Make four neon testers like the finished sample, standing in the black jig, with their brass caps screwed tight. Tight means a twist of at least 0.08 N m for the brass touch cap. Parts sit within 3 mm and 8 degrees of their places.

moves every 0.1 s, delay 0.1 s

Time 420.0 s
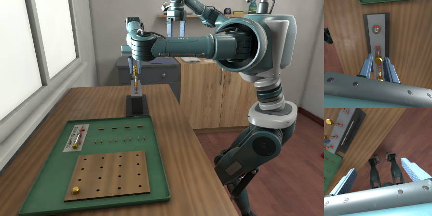C522 R515530553500600500555500584110e566507599 L466568525499600501400499497027e483527453

L500500500500447500500
L500500500500448500500
L500500500500448500500
L500500500500448500500
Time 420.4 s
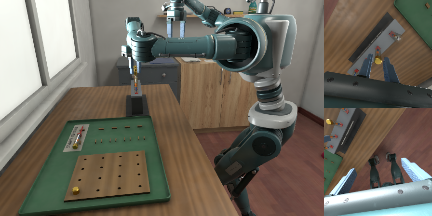C522 R515530553500600500555500584110e566507599 L466568525499600500433499426027e483527453

L499500500500460500500
L500500500500481500500
L500500500500495500500
hold
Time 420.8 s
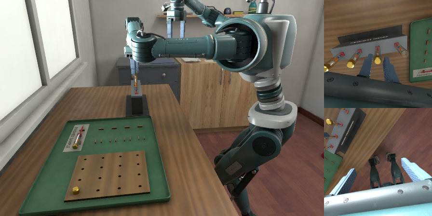C522 R515530553500600500555500584110e566507599 L466568525499600500474499404027e483528453

L500500500500500500484
hold
hold
hold
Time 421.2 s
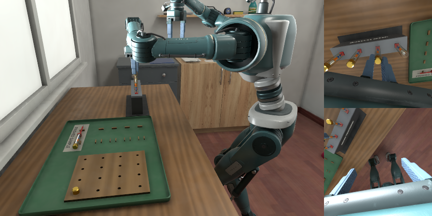C522 R515530553500600500555500584110e566507599 L466568525499600500474499403017e483528453

L500500500500510500500
L500500500500528500493
L500500500500540500500
L500500500500543500500
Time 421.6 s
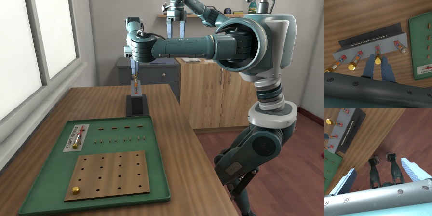C522 R515530553500600500555500584110e566507599 L466568525499600500449499414017e483527453

L500500500500544500500
L500500500500544500500e500497498
L500500500500538500500
L500500500500528500500
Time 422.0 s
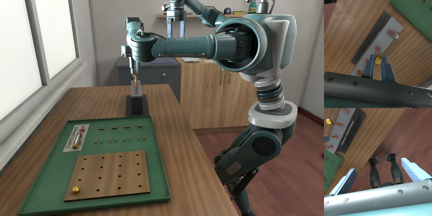C522 R515530553500600500555500584110e566507599 L466568525499600500407499463017e483527453

L501500500500522500500
L501500500500520499500
L500500500500519499500
L500500500500519500500
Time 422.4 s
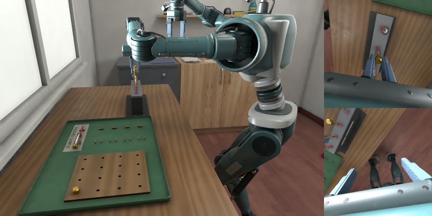C522 R515531553500600500555500584110e566507599 L466568525499600501400499496017e483527453

L500500500500519500500
L500500500500519500500
L501500500500519500500
L501500500500520500500
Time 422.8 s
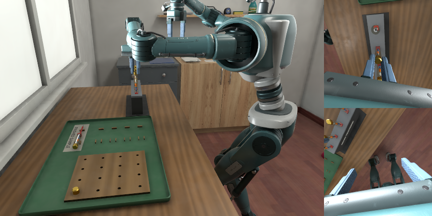C522 R515531553500600500555500584110e566507599 L466568525499600501403499526017e483527453

L501500500500520499500
L500500500500520499500
L500500500500517499500
L500500500500511500500
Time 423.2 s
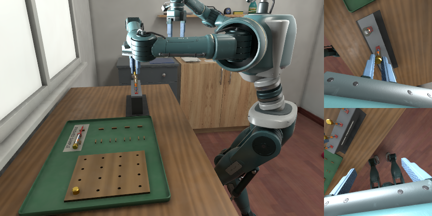C522 R515530553500600500555500584110e566507599 L466568525500600501415499553017e483527453

L501500500500508500500
L500500500500497500500
hold
hold
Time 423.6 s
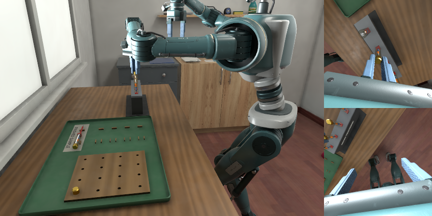C522 R515530553500600500555500584110e566507599 L466568525500600501417499556017e483527453

hold
hold
L500500500500500500515
L500500500500500500513
hold
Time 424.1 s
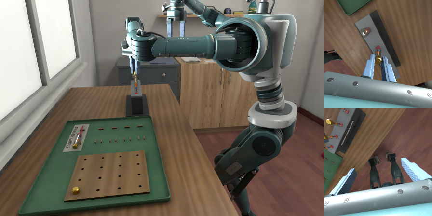C522 R515530553500600500555500584110e566507599 L466568525500600501417499555026e483527453

hold
L500496500
L500489499
L499484495500499500500
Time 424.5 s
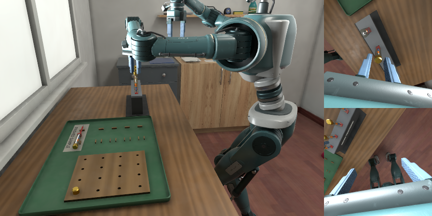C522 R515531553500600500555500584110e566507599 L466566525500600501417499555030e483526453

L498484486500496500500
L495486473500493500505e502490475
L492492459500489500500e504488463
L491497449500485500500
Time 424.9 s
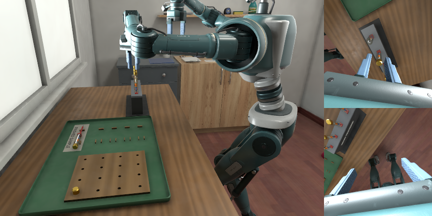C522 R515530553500600500555500584110e566507599 L464560513499600501411499546035e484522443

L492501446500484499500
L492504445500484499500
L491505445500484500500
L492507446499484500500
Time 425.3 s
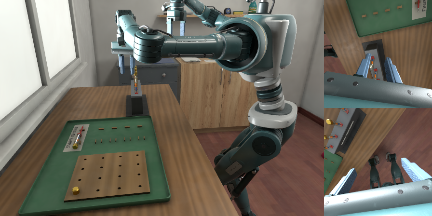C522 R515531553500600500555500584110e566507599 L461561489499600502403499523035e491523422

L493511448499485500503
L492514447500484500500
L492514448500484500497
L492515448499484499500
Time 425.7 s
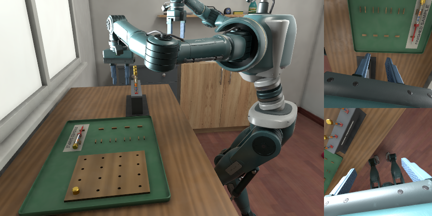C522 R515530553500600500555500584110e566507599 L457567466499600502400499499038e501525405

L492517448499485499500
L492518448500485500500
L493517447500484500505
L492516448500484500500
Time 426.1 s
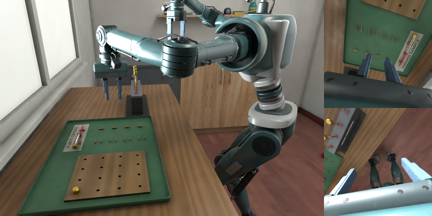C522 R515530553500600500555500584110e566507599 L454574443500600501403500475032e512526394

L489516448500484500500
L489517449499485500500
L490518449499485501500
L491517448500484501500
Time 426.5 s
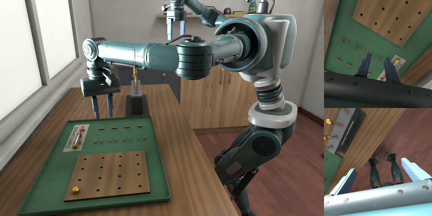C522 R515531553500600500555500584110e566507599 L450582420499600501412500453032e519525389

L491516448500484500500
L491516448499484500500
L492517448499485500500
L493517448500485500500
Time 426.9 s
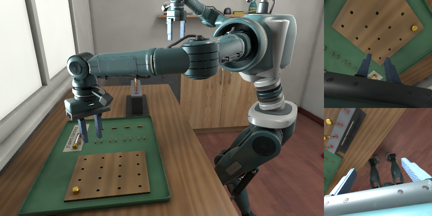C522 R515530553500600500555500584110e566507599 L446589397500600500426500433032e520525388

L493516450500485500500
L493515452499485500500
L493513459499487501500
L495513470500490501500
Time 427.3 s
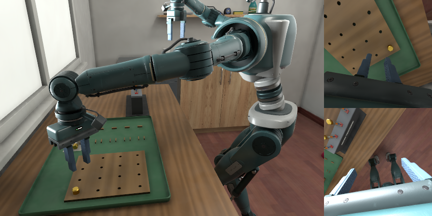C522 R515530553500600500555500584110e566507599 L443596376500600500443500418032e516527391

L497514482
L498513491499498500500
L499509496
L500504499
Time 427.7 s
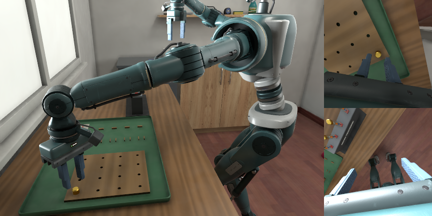C522 R515531553500600500555500584110e566507599 L443601370500600500447500415032e512529394

hold
L500501501
hold
L500500500
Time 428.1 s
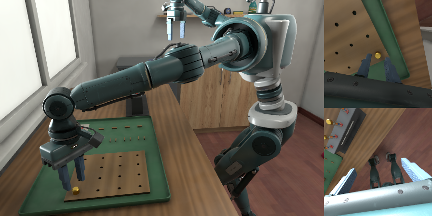C522 R515530553500600500555500584110e566507599 L443602371499600500447500415032e512529394

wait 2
L500505500
L500510500
L500512500
L500511500
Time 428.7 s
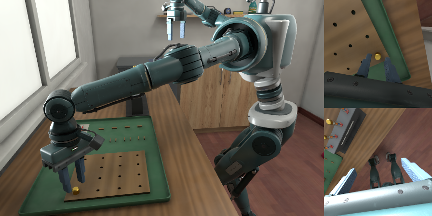C522 R515530553500600500555500584110e566507599 L443604370499600500447500415032e511530395

L500508500
L500504500
hold
hold
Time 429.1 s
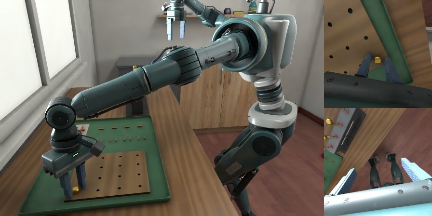C522 R515530553500600500555500584110e566507599 L443607370499600500447500415032e511531396

L500500500501500500479
hold
L500500500500500500500
hold
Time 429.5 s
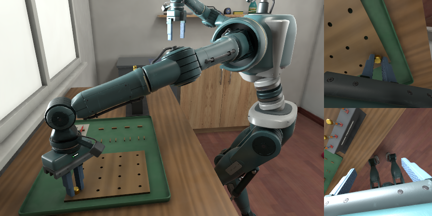C522 R515530553500600500555500584110e566507599 L443607370499600501447500415017e510531396

hold
hold
L500493501500500500493
L500485502
L501478508500497500500
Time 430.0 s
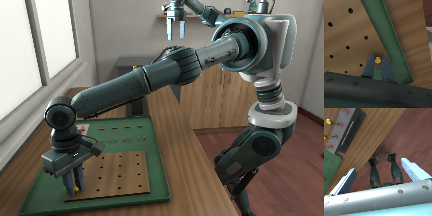C522 R515531553500600500555500584110e566507599 L443605371499600500447500415017e512530395

L502474517500494500500
L505477530500488500500
L507481541500483500500
L508484546500481500500
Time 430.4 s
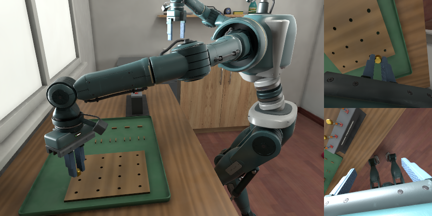C522 R515530553500600500555500584110e566507599 L444595381499600500459499409017e519525389

L510484548501480500500
L511484549501479500500
L511484552501479499500
L510485551501479499500
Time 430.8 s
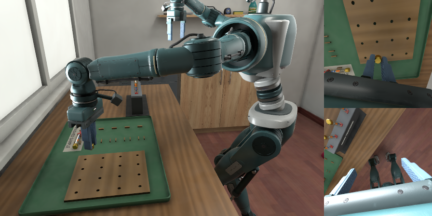C522 R515530553500600500555500584110e566507599 L448588402498600499488499401017e522523387

L509485551501480499500
L510485551500480499500
L510485550500479500500
L510485550501479500500
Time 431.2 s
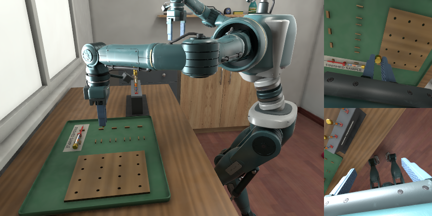C522 R515530553500600500555500584110e566507599 L452581424499600499519499402017e518524389

L510485549501480499500
L510485549500479499500
L510485550500479500500
L510485551500480500500e476504521
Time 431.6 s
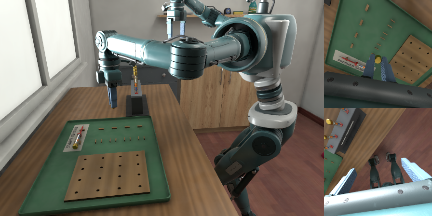C522 R515530553500600500555500584110e566507599 L457574446499600499549499413017e510527396

L509485550500480500500e474502525
L509486550500479500500e474501528
L510485552501479500500
L510486551501480500500
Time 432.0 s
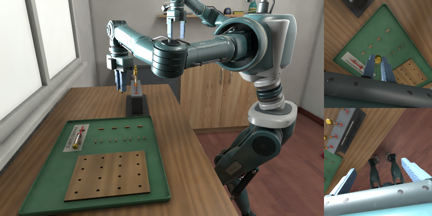C522 R515531553500600500555500584110e566507599 L461568468499600499573500432017e499528408

L510487552500479499500
L509490552500479499500
L509493552501480500500
L509497548501481500500e485492537
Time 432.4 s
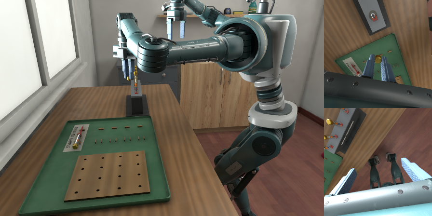C522 R515530553500600500555500584110e566507599 L465562491500600499590499457017e489528426

L508500541500484500500e489490532
L505504528500489501500e493496522
L503508517500493500500e496502512
L501508507501497500500e499503505
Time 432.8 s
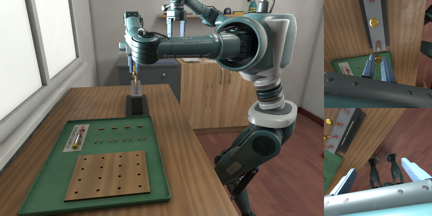C522 R515531553500600500555500584110e566507599 L468563507500600499597500477017e485526437

L500505502e500501500
hold
hold
hold
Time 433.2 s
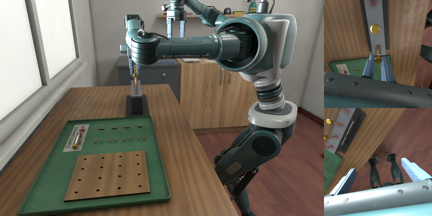C522 R515531553500600500555500584110e566507599 L468565508500600499598500479017e485526437

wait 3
L501501500
L501503500
L500504501
L500503501
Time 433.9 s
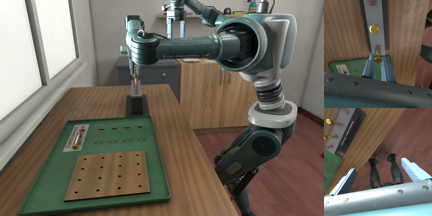C522 R515530553500600500555500584110e566507599 L468566508500600499598500479017e485526437

L500502500
hold
hold
hold
